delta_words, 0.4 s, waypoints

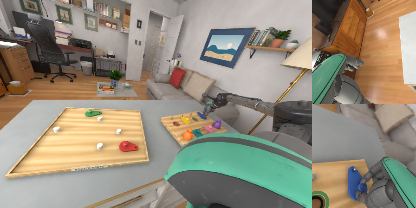R 446 357 637, 0 100 1, 25 -1 97, 6, tips 15 32 124, 16 61 125, 7 45 63, -10 43 56, -22 42 51. L -392 30 -84, 0 100 0, 81 0 -58, 96, tips 15 12 123, 21 -106 124, 4 -106 125, -13 -107 122, -28 -104 102. Base. Head -55 20. Camera 416, 10 47 88, 98 -21 0

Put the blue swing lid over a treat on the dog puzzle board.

R down 1 open 5t500497500i500503500m500500500r500500500l501499500 L right 0 B500500500
